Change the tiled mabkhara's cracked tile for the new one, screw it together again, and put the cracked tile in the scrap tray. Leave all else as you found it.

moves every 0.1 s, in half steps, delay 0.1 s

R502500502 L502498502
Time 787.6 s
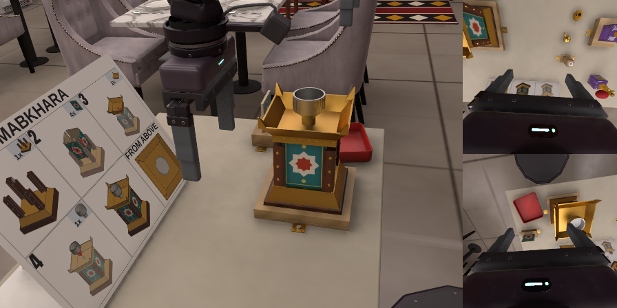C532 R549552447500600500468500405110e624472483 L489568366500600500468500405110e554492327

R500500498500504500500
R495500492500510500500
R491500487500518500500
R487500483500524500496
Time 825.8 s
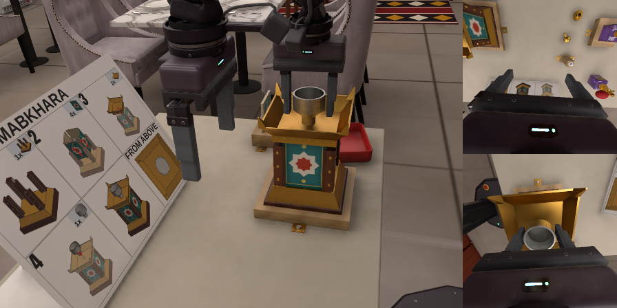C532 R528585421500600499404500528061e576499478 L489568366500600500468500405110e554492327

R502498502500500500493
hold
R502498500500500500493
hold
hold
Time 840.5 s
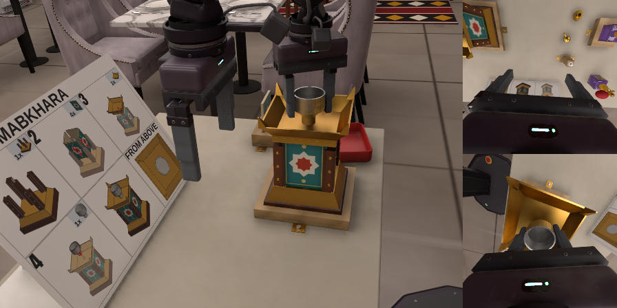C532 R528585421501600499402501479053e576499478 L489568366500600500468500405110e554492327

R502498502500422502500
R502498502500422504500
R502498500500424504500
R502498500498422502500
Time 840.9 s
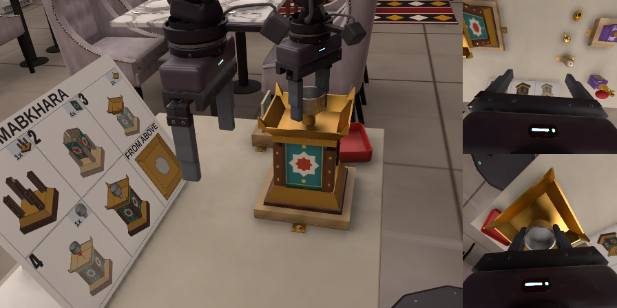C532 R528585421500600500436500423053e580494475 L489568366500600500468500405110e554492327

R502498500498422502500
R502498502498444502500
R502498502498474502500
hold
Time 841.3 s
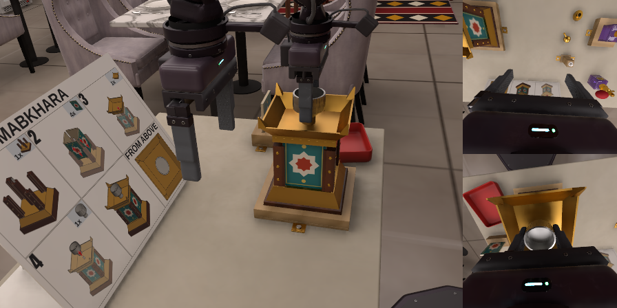C532 R528585421500600500471500404053e582491473 L489568366500600500468500405110e554492327

hold
R502498502500500500500
hold
hold
R502496502
hold
R502498502
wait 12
R504498504502500500500
hold
hold
hold
R504498502500500500515
hold
hold
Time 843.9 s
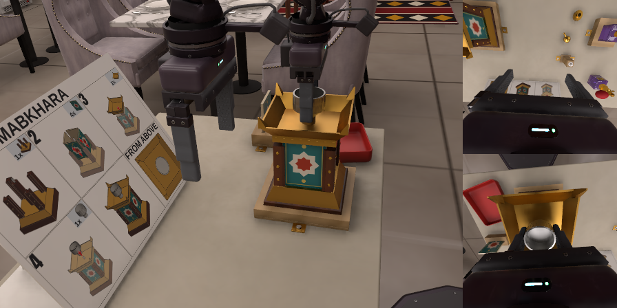C532 R528585421500600500473500404053e582491473 L489568366500600500468500405110e554492327

hold
hold
hold
hold
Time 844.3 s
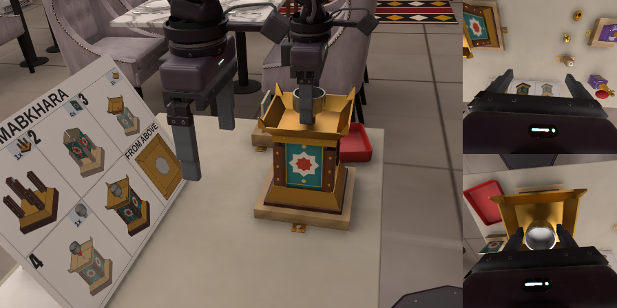C532 R528585421500600500473500404068e582491473 L489568366500600500468500405110e554492327

hold
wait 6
R502500502500506500500
R502500502500528500500
R502498500500550500500
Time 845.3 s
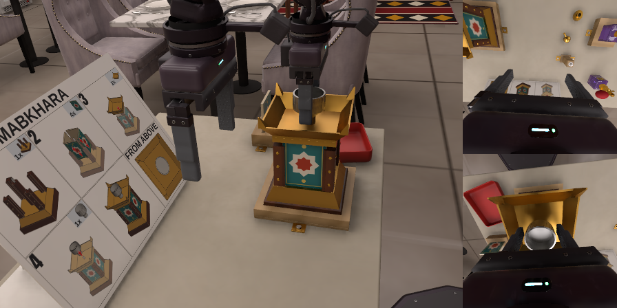C532 R528585421501600500464500407068e581492473 L489568366500600500468500405110e554492327

R502498500500560500500
R502498502500562500500
R502498502498560500500
R502498502498560500500
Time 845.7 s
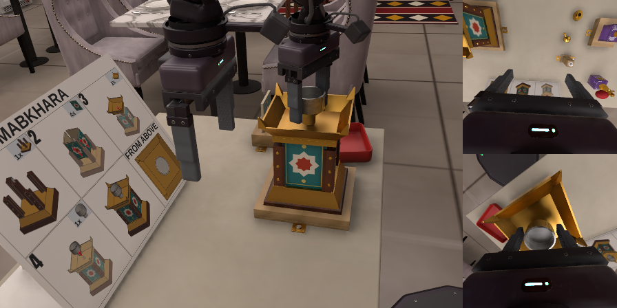C532 R528585421501600499426500433068e579495476 L489568366500600500468500405110e554492327

R502500502500560500500
R502500502500560500500
R502498500500560500500
R504498500500560500500
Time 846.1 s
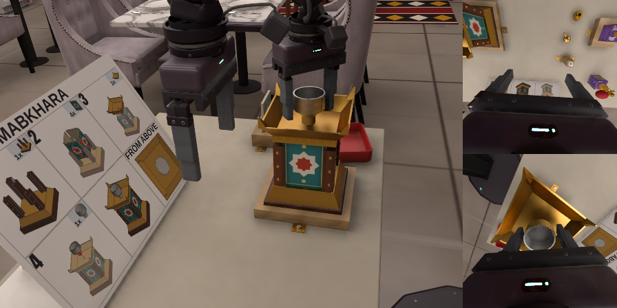C532 R528585421501600499404500473068e577498478 L489568366500600500468500405110e554492327

R504498500500560500500
R504500502500560500500
R502500502500560500500
R502498502500560500500
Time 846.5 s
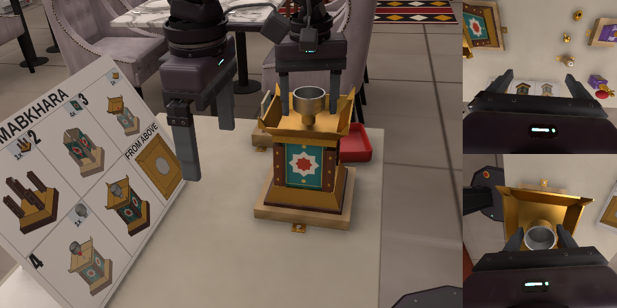C532 R528585421500600499402500520068e575501479 L489568366500600500468500405110e554492327

R502498502500560500500
R502500500500560500500
R504500500498560500500
R504498502500560500500
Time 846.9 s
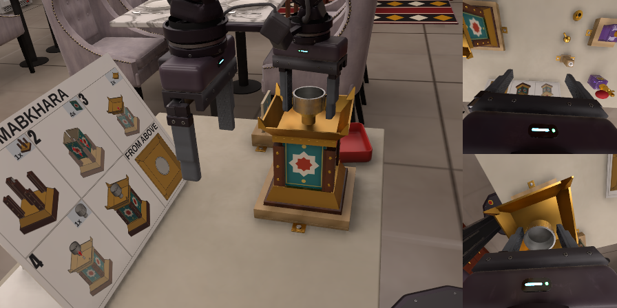C532 R528585421500600499418501557068e573504480 L489568366500600500468500405110e554492327

R502498502500560500500
R502498500500560500500
R502498500498560500500
R504500502500560500500
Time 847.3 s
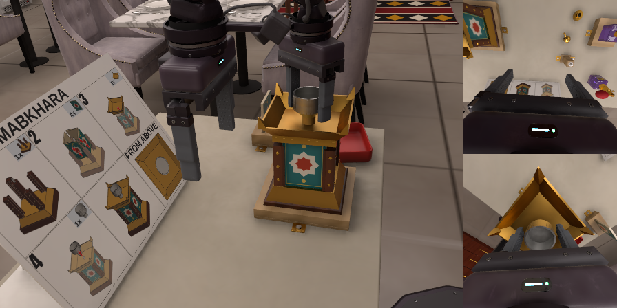C532 R528585421499600498457501590068e571508482 L489568366500600500468500405110e554492327

R502500502500560500500
R502500502500560500500
R502498502500560500500
R504498502500560500500
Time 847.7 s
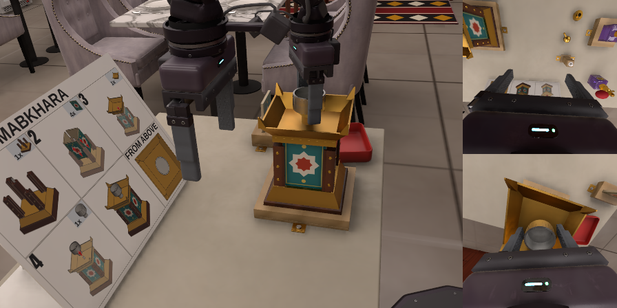C532 R528585421499600499496501600068e570510482 L489568366500600500468500405110e554492327

R504500500498554500500
R504498502498532500500
hold
R502498500
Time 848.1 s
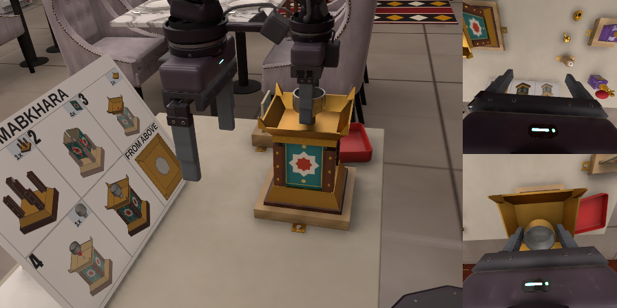C532 R528585421499600498528502596068e570511483 L489568366500600500468500405110e554492327

hold
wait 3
R502498502500500500493
hold
hold
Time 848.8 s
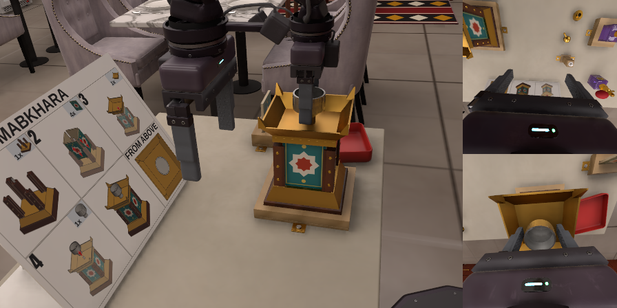C532 R528585421499600498527502596068e570511483 L489568366500600500468500405110e554492327

R504500502
R504500502500500500493
hold
R502498500500500500493
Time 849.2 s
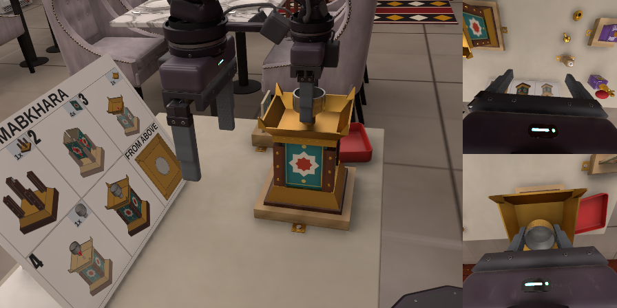C532 R528585421499600498527502596054e570511483 L489568366500600500468500405110e554492327

hold
R502498500500500500493
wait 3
R504498502
hold
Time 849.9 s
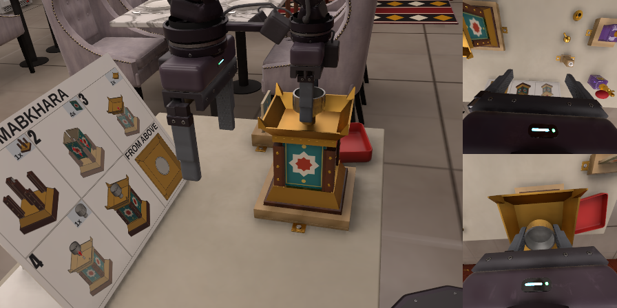C532 R528585421499600499527502596053e570511483 L489568366500600500468500405110e554492327

hold
hold
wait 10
R502498502500492500500
R502498500500464502500
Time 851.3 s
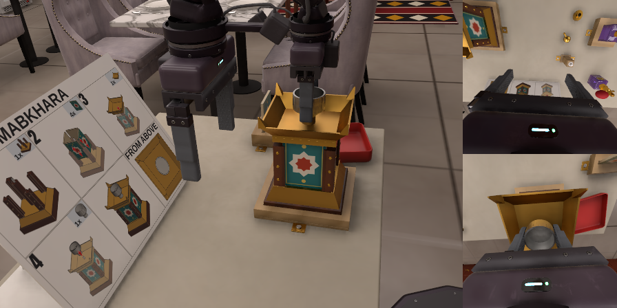C532 R528585421499600499527501596053e570511483 L489568366500600500468500405110e554492327

R502498500500436502500
R502498502500424500500
R502498502500422500500
R502498502500422502500
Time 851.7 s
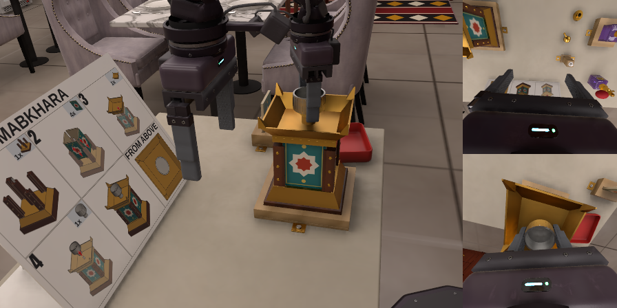C532 R528585421499600499479501598053e571508482 L489568366500600500468500405110e554492327

R502498502500422502500
R502498502500422500500
R502498502500422500500
R502498502500422502500
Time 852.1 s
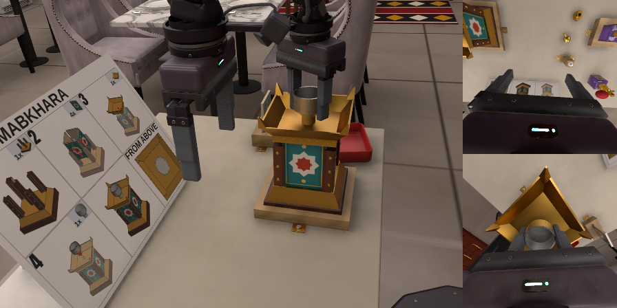C532 R528585421500600498433501574053e572506481 L489568366500600500468500405110e554492327

R504498502500422502500
R504498502500422502500
R502498502500422502500
R502498502500422502500
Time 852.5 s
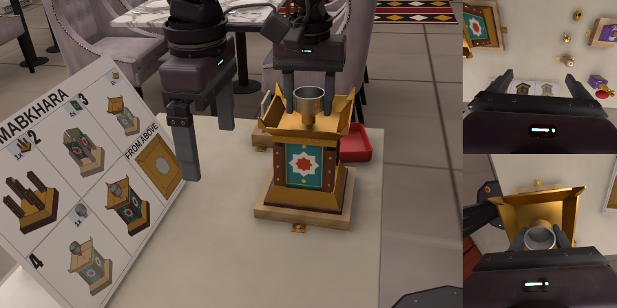C532 R528585421501600498401501516053e575501479 L489568366500600500468500405110e554492327

R502498502500422502500
R502498502500422502500
R502498502500422502500
R502498502500422502500
